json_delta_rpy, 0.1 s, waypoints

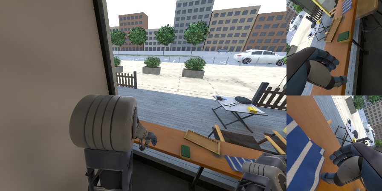R 808 -617 31, 3 -21 -98, 100 -4 4, 32, tips 13 17 104, 18 62 105, 3 61 105, -10 62 102. L 541 132 196, 0 0 -100, -74 67 0, 28, tips 13 -19 105, 18 -60 105, 3 -59 105, -10 -60 102. Head 21 26. Camera 148 32 743, 84 32 -44, 36 -93 0

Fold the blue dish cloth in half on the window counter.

{"right": {"position": {"x": -0.7, "y": 1.9, "z": -2.0}, "rotation": {"roll": 0.0, "pitch": 0.1, "yaw": 2.5}, "grip": 0.33, "thumb": {"thumb_x": 0.0, "thumb_y": 4.0, "thumb_z": 0.0}, "index": {"index_x": 0.0, "index_y": -4.0, "index_z": 0.0}, "middle": {"middle_x": 0.0, "middle_y": -4.0, "middle_z": 0.0}, "ring": {"ring_x": 0.0, "ring_y": -5.0, "ring_z": 0.0}}, "left": {"position": {"x": 0.0, "y": 0.3, "z": 0.7}, "rotation": {"roll": 0.2, "pitch": 0.4, "yaw": 0.4}, "thumb": {"thumb_x": 0.0, "thumb_y": 0.1, "thumb_z": 0.0}, "middle": {"middle_x": 0.0, "middle_y": -0.8, "middle_z": 0.3}}}
